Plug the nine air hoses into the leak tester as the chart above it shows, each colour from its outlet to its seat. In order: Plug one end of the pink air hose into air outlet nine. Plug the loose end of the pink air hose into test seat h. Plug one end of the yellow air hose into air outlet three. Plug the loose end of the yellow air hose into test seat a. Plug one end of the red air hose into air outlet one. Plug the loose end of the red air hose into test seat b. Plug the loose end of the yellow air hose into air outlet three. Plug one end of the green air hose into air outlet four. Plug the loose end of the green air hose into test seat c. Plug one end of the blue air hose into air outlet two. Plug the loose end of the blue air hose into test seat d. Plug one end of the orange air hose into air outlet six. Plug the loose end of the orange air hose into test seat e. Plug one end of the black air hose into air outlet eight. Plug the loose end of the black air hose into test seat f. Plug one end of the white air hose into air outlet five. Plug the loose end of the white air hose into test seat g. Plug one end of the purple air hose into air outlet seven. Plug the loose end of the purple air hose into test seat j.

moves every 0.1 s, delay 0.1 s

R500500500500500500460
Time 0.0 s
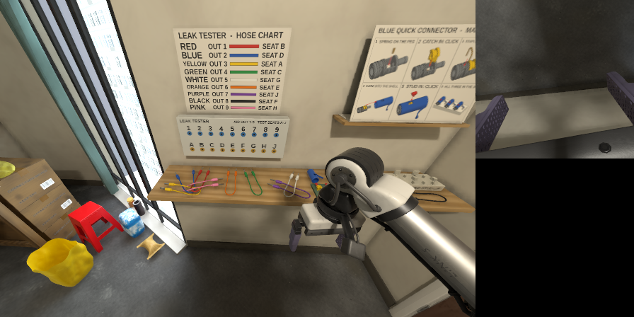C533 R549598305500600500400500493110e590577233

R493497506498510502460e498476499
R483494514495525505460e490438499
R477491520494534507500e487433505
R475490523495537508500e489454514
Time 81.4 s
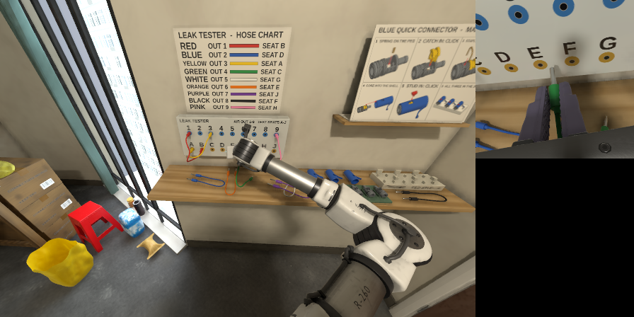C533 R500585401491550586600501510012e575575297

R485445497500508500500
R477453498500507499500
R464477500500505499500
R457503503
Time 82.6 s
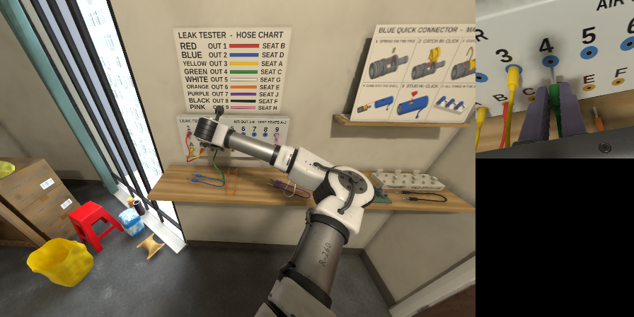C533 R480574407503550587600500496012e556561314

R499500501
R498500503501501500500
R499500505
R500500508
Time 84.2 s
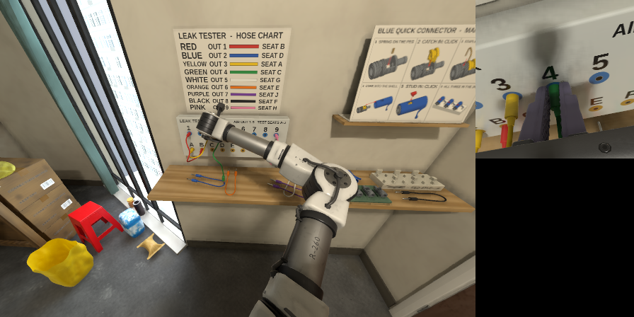C533 R480574418504551586600500495012e551562318

R500500501
R500500499
hold
R501498496500500501500
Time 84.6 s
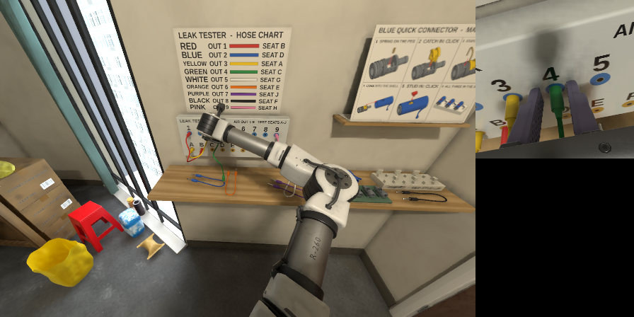C533 R480574418504550587600500496027e552562318

R505490477498503505500
R511484457494506511500e519491482
R521495451490510519500
R529512454486515525500
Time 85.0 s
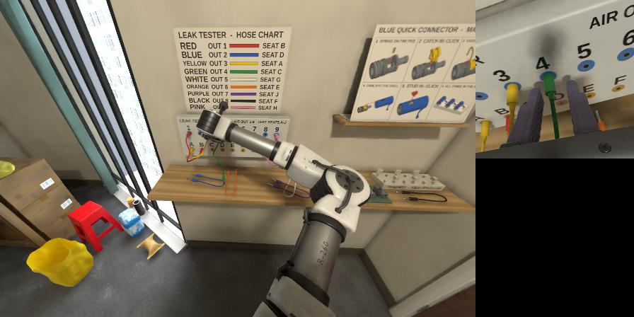C533 R483570408503553585599508491027e556561313

R529523459484517528500
R525524464484517529538
R518526472485517530500
R512529481484517530500
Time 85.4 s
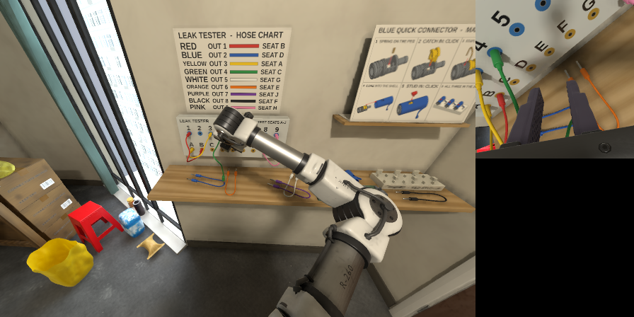C533 R493576392498568573587537468027e568571305

R506532490484516529500
R501533496484516529500
R497533501484516529500
R494533505485516529500
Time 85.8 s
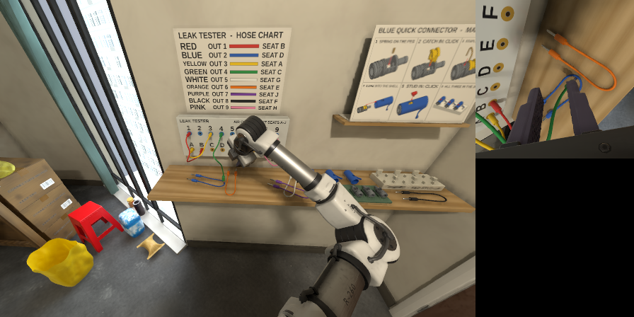C533 R498589385481579558553558438027e571588302

R493534506485517528500
R494533506485517528500
R494532506485516529500
R494531507486515528500
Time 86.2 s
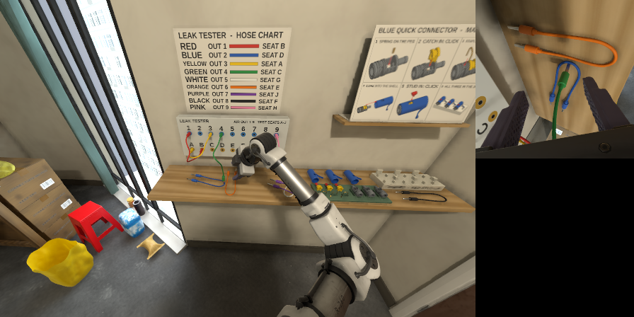C533 R495605387457578546503552415065e569606300

R495524505489512522500
R497516504492509515500
R499508502496505507500
hold
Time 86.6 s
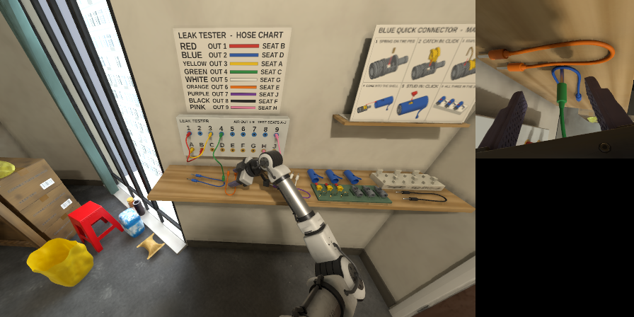C533 R493616390440568543472532410065e565621296

hold
hold
R495502503496490500471
R489503506492481500500
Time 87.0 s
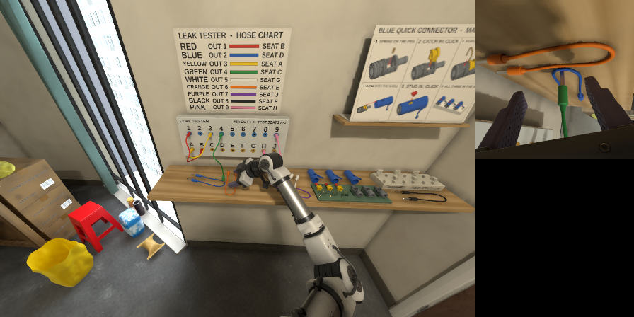C533 R493616390439568541472530409065e565622295

R484502507492481500500
R482502505494486500500
R481503503496493500500
R481503502499498500460
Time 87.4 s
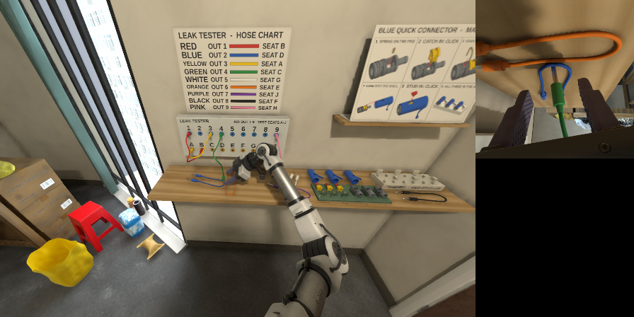C533 R487617392432571519494520402051e559615306

R488502501500500500463
hold
R500500500
R499498500503500500500
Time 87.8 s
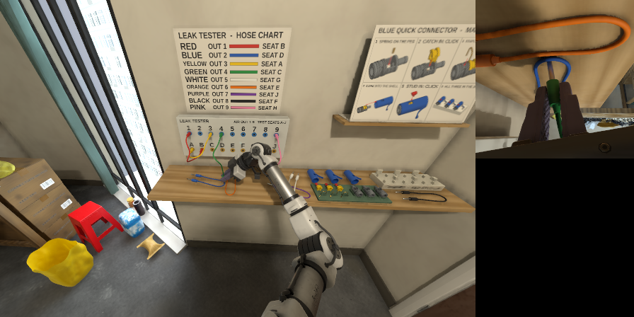C533 R482618393432571516496519402013e557614309

R492491501514500499500
R486483503526501498500
R482481506531502498500
R481484509533502498500
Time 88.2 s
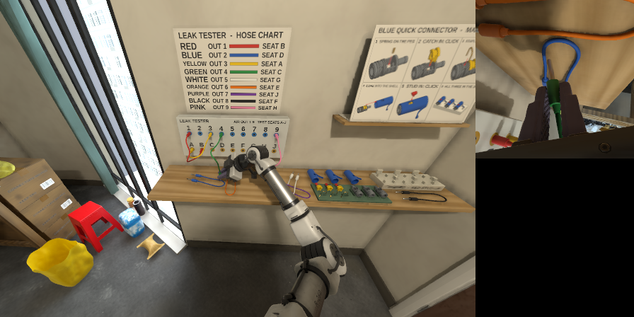C533 R477613394433565535496544410013e559617306

R481486511533501497500
R482486511533501497500
R485484511532501498500
R488482511532501498500
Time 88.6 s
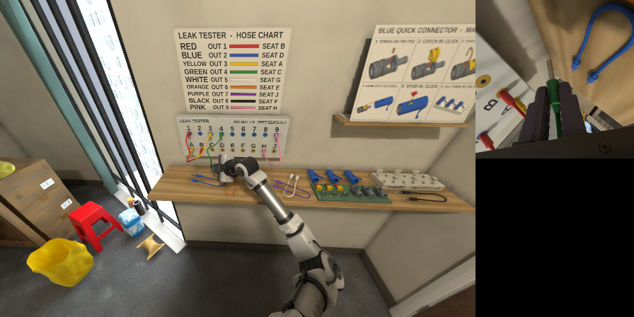C533 R469607398436543564497582442013e558625301

R492481510533502498500
R496480510532502498500
R500482515526501498500
R502487519520501499500
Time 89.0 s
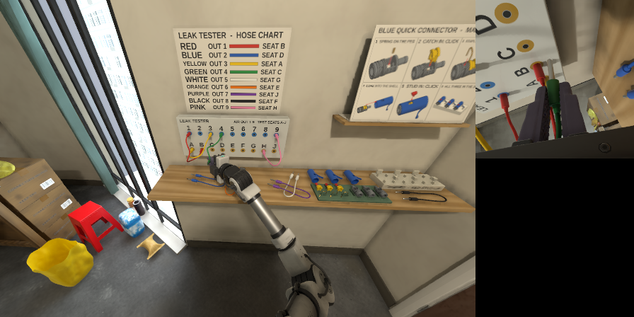C533 R466599402438514577499598481013e553636296

R501494513511501500500
R500499504
hold
R501500500500500500500
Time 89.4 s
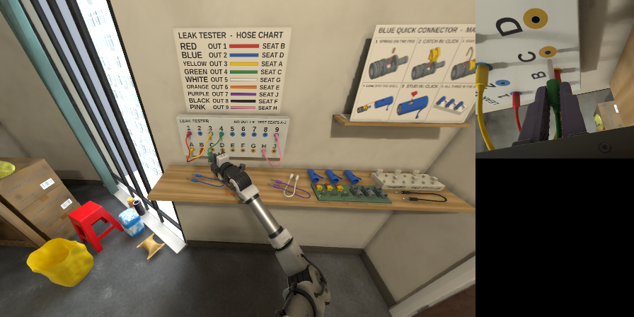C533 R467596407439500579500600500013e551638297

hold
R500500500
R499500501
R499499503500501500500
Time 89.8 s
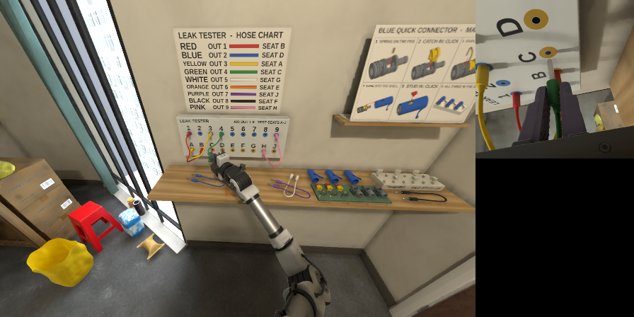C533 R467596407439500579500600500013e551638297

R500499506
R500500509
R500500511
R501500512e502490507
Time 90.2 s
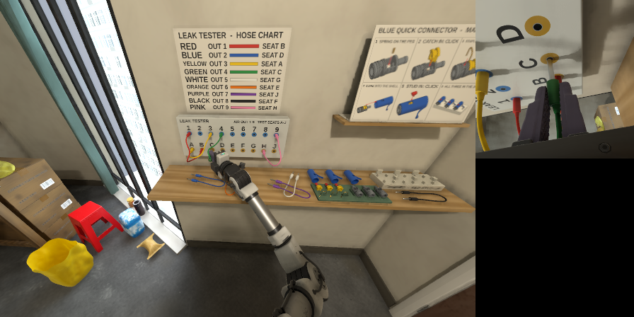C533 R467596410439500580500600500013e550637299

R501499515e503487509
R501499517
R501499517
R501499517
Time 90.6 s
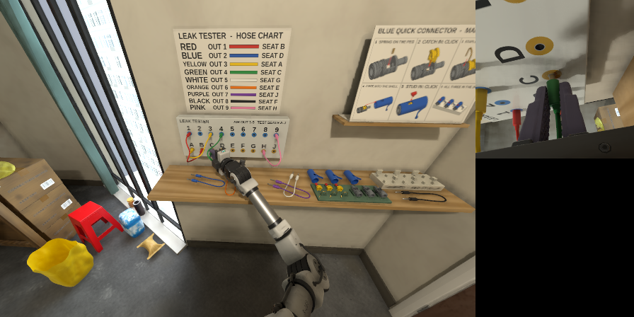C533 R467596416439500579500600499013e551633302

R501499512
hold
hold
R500499504501501500514
R500499500
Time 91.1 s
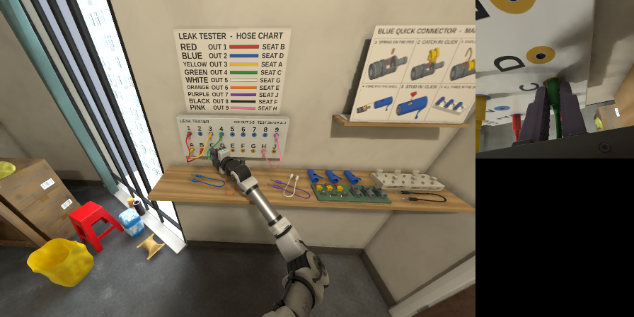C533 R467596418439500579500600499013e551631304

R500498499
hold
hold
hold
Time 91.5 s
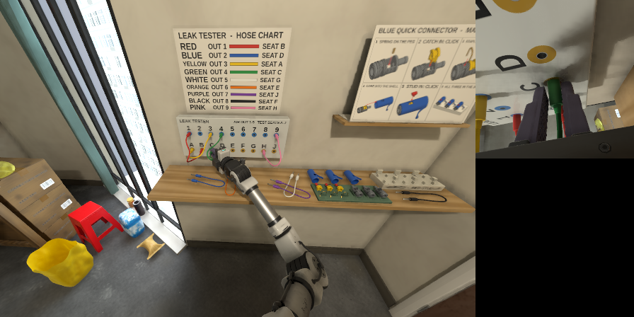C533 R467596417439500579500600500017e550632303

hold
R502501496
R514502477501499498500e516504481
R527504457503498494500e531505463
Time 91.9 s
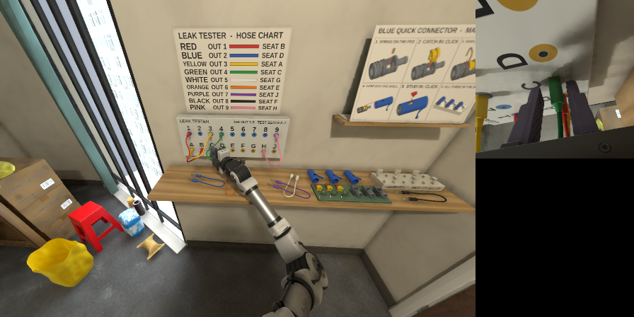C533 R467596417439500580500600500027e550632303

R526507445507496487500e541496454
R517511441510493479500e546482453
R509515442513491473500e545469457
R503517447514491470500e541460463
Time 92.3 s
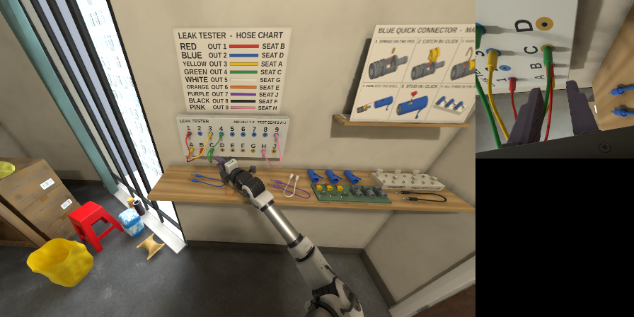C533 R477598395436504576518598511027e566631285

R495519460515490468500e532455479
R488520474515489468500e522455496
R481521487515490468500e512459512
R477521495515490468505e503464524
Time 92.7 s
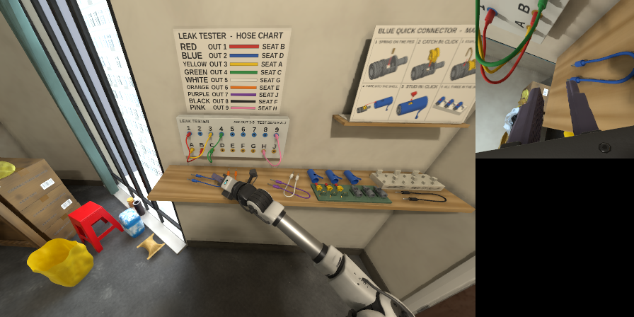C533 R476606378430518569555575537027e580615275

R474521503515490468500e496467533
R473521509515490469500
R472520518514491471500
R473518525512493474500
